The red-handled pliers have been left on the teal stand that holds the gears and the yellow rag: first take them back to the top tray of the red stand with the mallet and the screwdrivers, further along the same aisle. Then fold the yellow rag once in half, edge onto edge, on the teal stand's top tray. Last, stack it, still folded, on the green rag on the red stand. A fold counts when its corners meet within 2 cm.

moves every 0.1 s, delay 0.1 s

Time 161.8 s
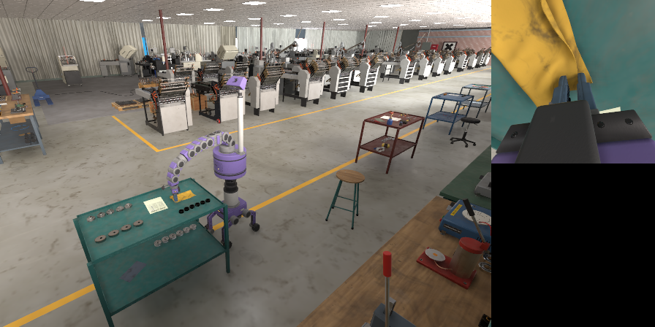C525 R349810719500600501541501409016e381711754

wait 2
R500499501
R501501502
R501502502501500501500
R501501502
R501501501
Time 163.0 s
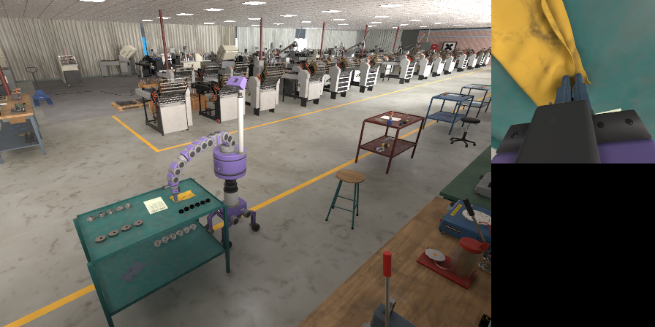C525 R349810719499600502541502409007e381712754

R500502503
R499501503500500500495
hold
R500501503
hold
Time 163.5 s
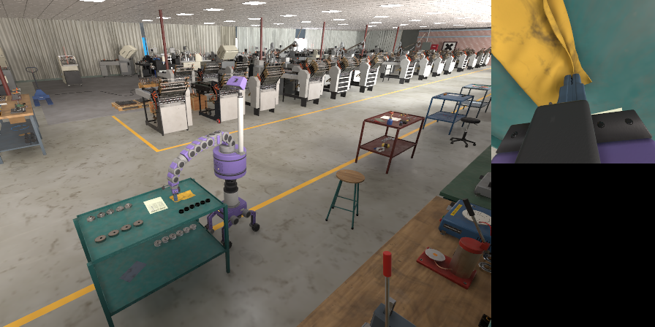C525 R349810719498600502541502409001e381711754

hold
hold
R501493501502500500500
R502486500503499502500
R504486497504499503500
R505489495506500504500
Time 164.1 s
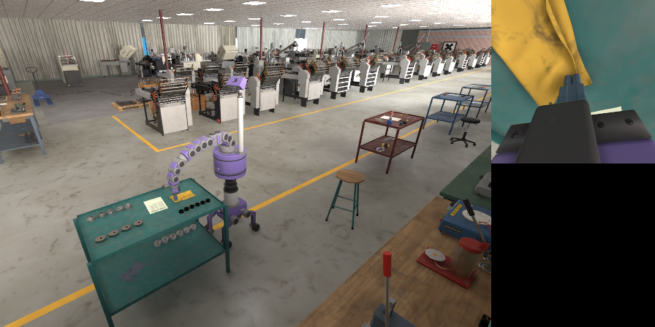C525 R349808719497600504541505409001e382709753

R505494493508500506500
R505498493509500508500
R506503495508500507500
R504504496507500505500
R503504497505500504500
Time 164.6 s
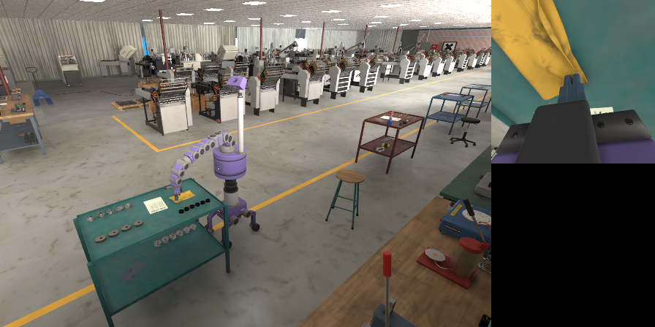C525 R352806716487598518540522411001e391714745

R503506498503500503500
R502504501502500502500
hold
hold
hold
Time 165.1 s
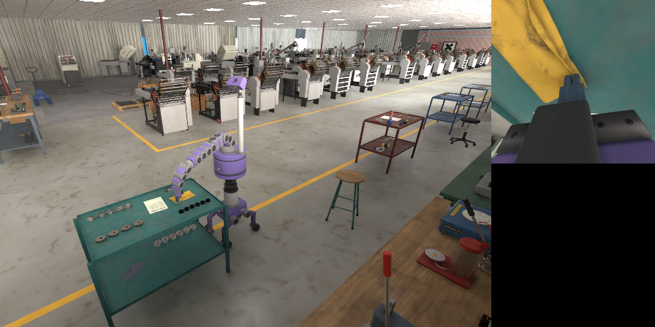C525 R353809715482596523539529412001e395721743

R499498501
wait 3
R500498501
hold
hold
R500498501500500500513
hold
hold
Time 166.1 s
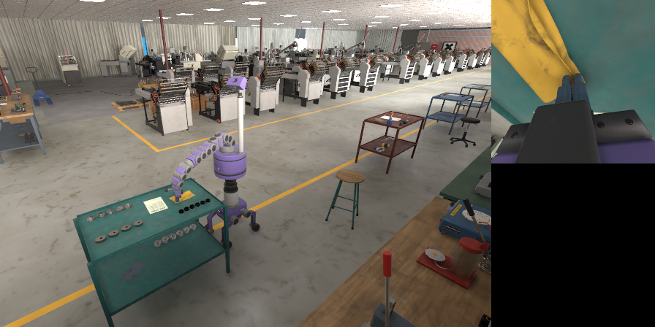C525 R353809714482596523539528412011e395721743

hold
R501492499
R504482496
R506475497499503500500
R507474501498508500500
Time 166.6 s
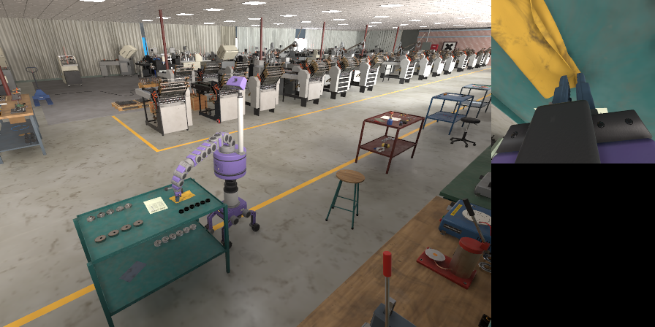C525 R354804713482596523538528412014e395718742

R507477509496516500505
R507478516494525500500
R508477521493530500504
R507477522493531500500e497468516
R508478522493532499504e496471519
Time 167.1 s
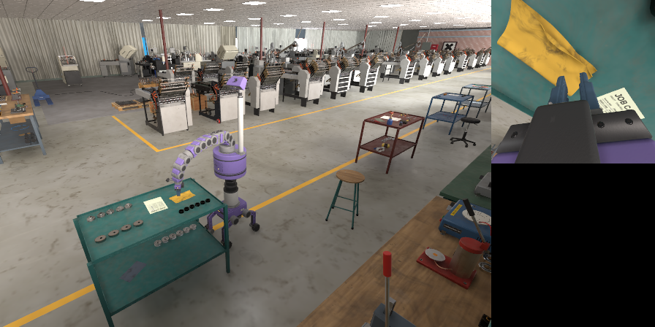C525 R358793719490598518501518402022e394699746

R508478522493532499500e495472522
R507478522493531500503
R507478522493531500500
R506478521493531499503
R505480520494529499500
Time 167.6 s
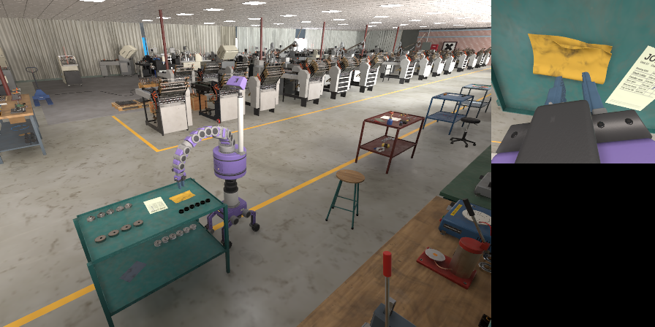C525 R362782730498600507446505416032e392681760

R504483516495524500500
R504487512497517499500
R502492508498510499500
hold
R500498502
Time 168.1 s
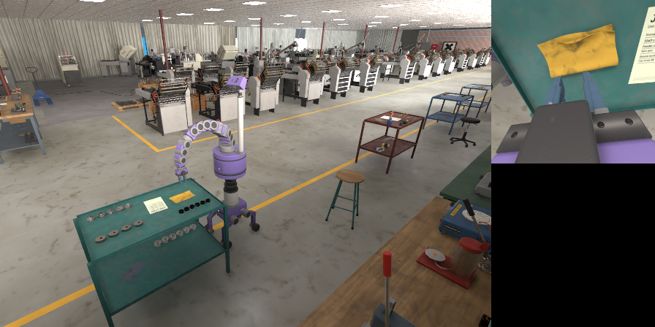C525 R364776736500600500422500437032e388671772

hold
hold
R505508506
R510519511499499501500
R515529517499497501500
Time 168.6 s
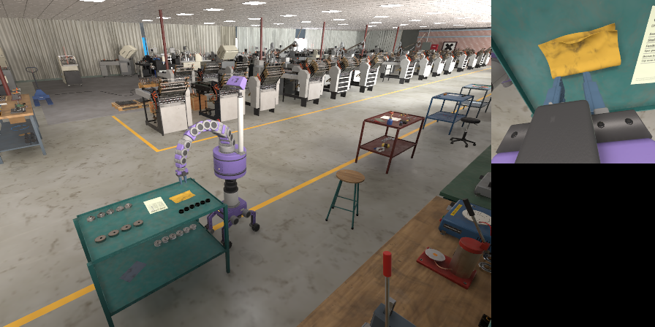C525 R365779738500600500422500437032e388672773

R518535520498497501500
R518539520498497501500
R517540518499497501500
R512536514499498501500
R508532509
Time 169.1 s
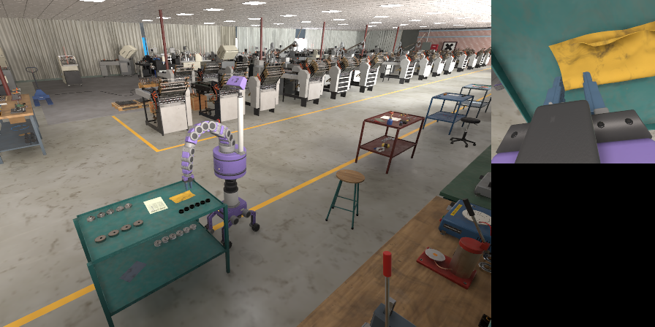C525 R373799746497600498426496433032e387681774

R503524505
R502517502
R501509501
hold
hold
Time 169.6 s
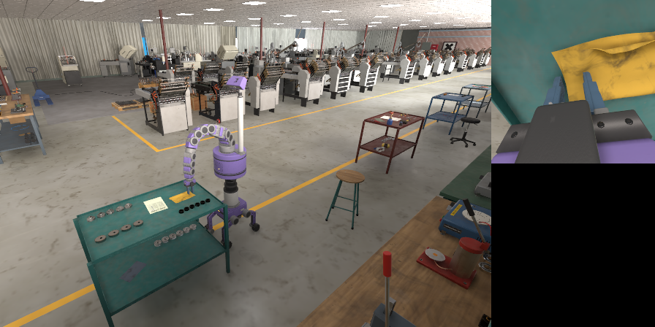C525 R375810747497600497426496433032e387691771

hold
R500499502
R499500502500499500500
R499501502
R500502502
R500502502
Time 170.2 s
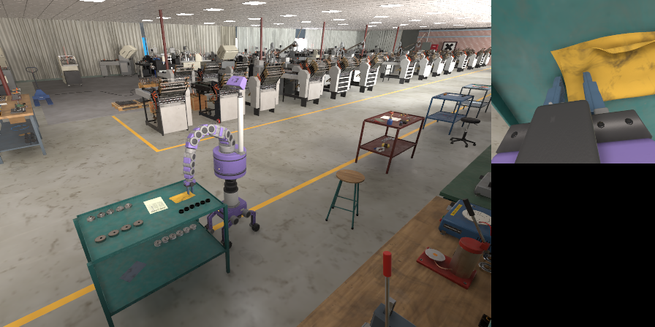C525 R375810748497600497427496432032e386692771

R500502501
R500501500499500500467
R499501500
R499501500500500500500
R500501500
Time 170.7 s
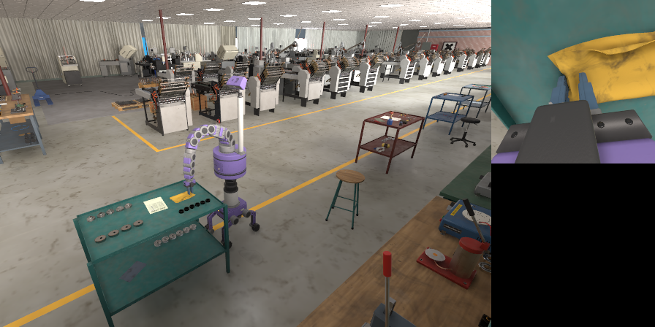C525 R374811747497600497427495432016e386693771

R499502500
hold
R499502500
hold
hold
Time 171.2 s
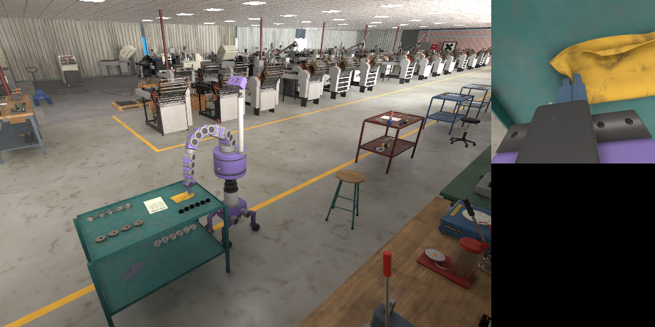C525 R374811747497600497426495432004e386693771

hold
R499491500501500499500
R498480498502500498500
R497474497502500498500
R497474497502500498500
R494472495
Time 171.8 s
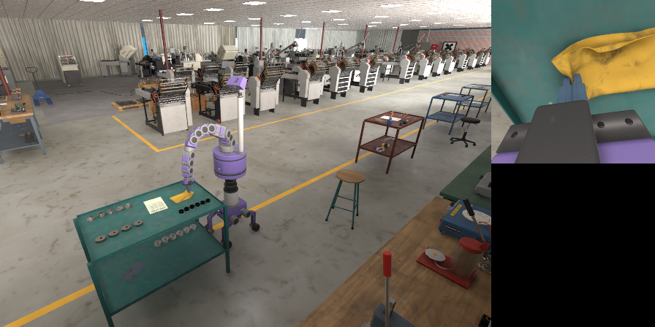C525 R373804746498600499426498432004e386688772

R491469492
R489466491
R488465490
R486466489
R484467487
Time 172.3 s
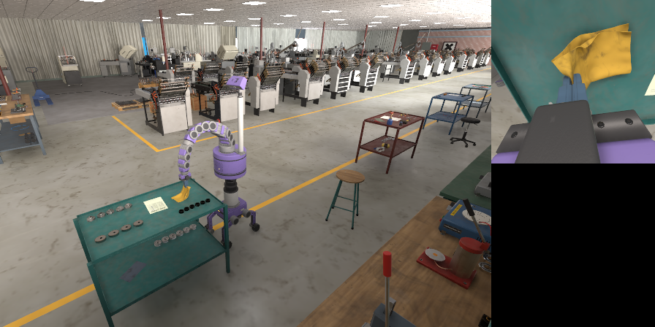C525 R368788741500600500426500433004e387677773

R483468485
R482470484
R481471484
R480471484
R482470485
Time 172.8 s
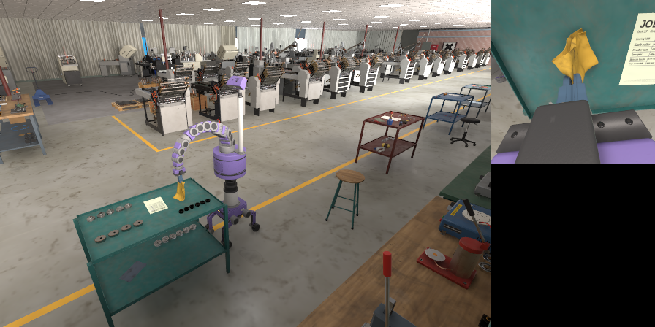C525 R359771733500600500426500433004e387671770

R485469487
R490473491
R494481495
R497490499
hold
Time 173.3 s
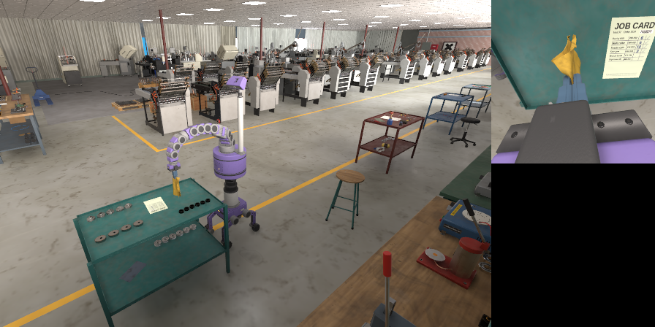C525 R352758726500600500426500433004e388669766

R500499502
hold
hold
hold
R500499502
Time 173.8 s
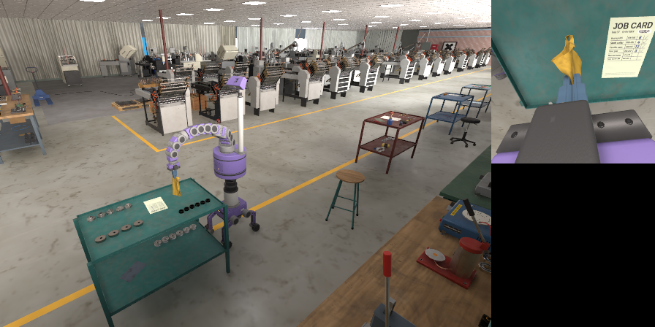C525 R352757726500600500426500433004e388668766

hold
R500499502
hold
hold
hold
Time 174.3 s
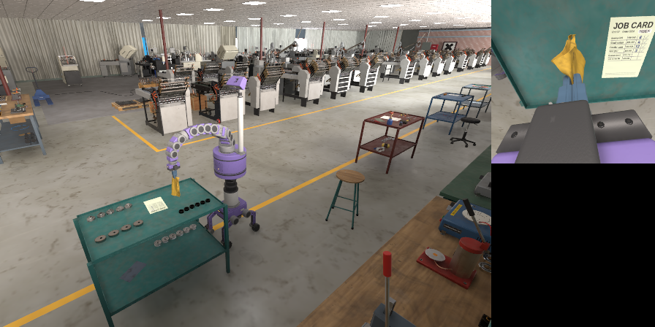C525 R351757726500600500426500433004e388668766

hold
hold
hold
hold
hold
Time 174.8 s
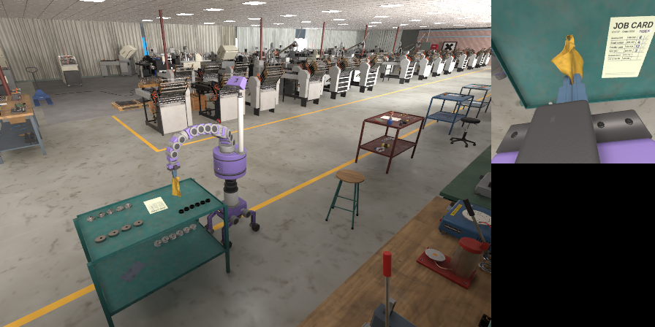C525 R351757726500600500426500433004e388668766

hold
hold
hold
hold
hold
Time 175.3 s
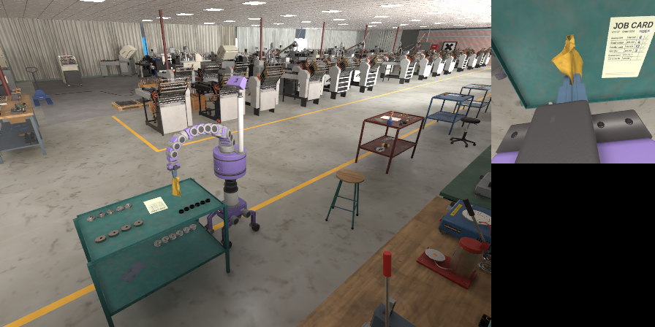C525 R351757726500600500426500433004e388668766

B496500501
B489500504
R502498503500499500500 B480501508
B470501512
R501498501500500500500 B462501515
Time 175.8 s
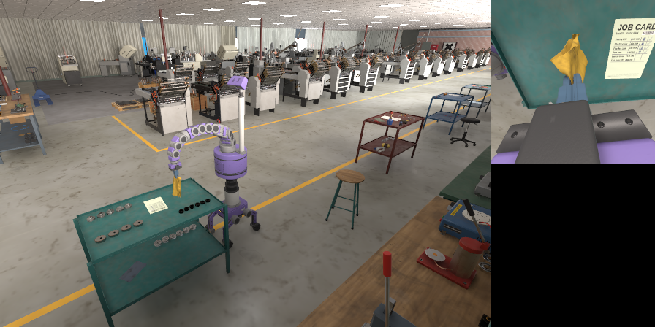C525 R356758728500600500427500431004e393668768

B455501518
R500498502 B448501520
B441501522
B437501524
B433500526
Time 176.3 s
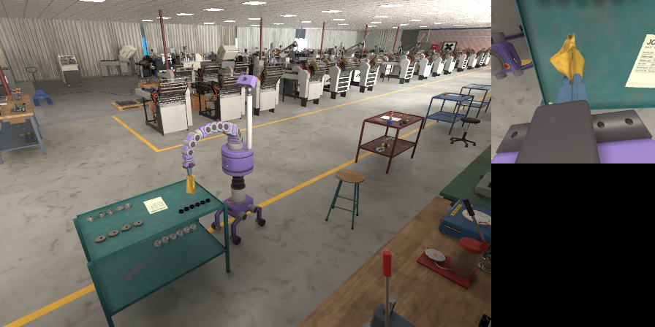C525 R385757738500600500432500427004e418668780

B430500527
B429501528
B429501528
B430501527
B432501526
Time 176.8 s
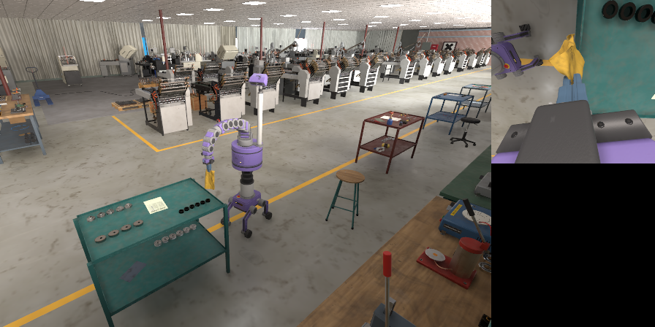C525 R424757756500600500440500420004e453668802

B436501525
B440500523
B446500521
B452501519
B460501516
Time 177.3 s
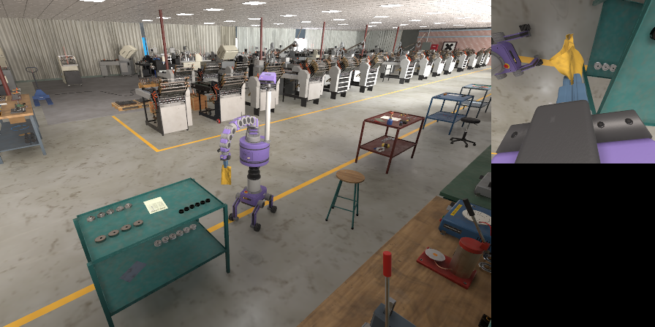C525 R458757777500600500447500415004e482669824

B468501513
B476501509
B485500506
B493500503
B495501502
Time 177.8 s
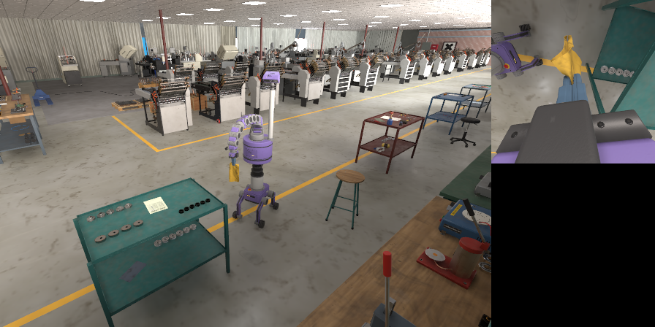C525 R474757787500600500451500413004e496669836

B489504504
B480508508
B472511511
B464514515
B457516518
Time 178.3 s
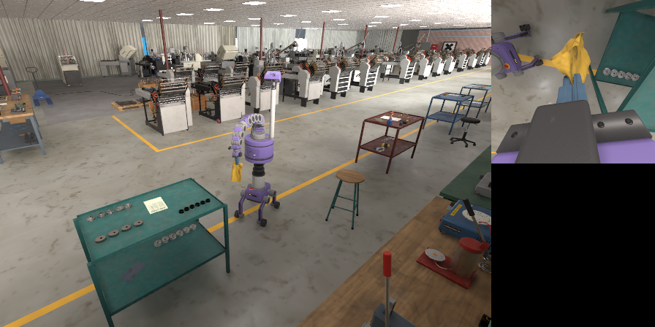C525 R483757792500600500453500412004e505668841

B450517520
B444519522
B440520524
B437522526
B434522527
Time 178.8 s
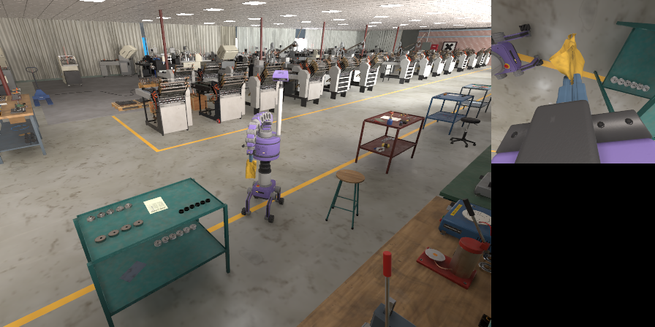C525 R517757807500600500460500408004e535668858

B433523527
B433523527
B434523527
B436522526
B440521525
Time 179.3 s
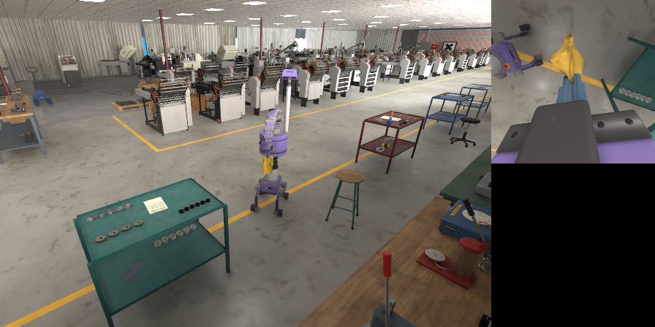C525 R559757831500600500470500405004e571669884

B444519523
B449518520
B456516518
B463513515
B470510512
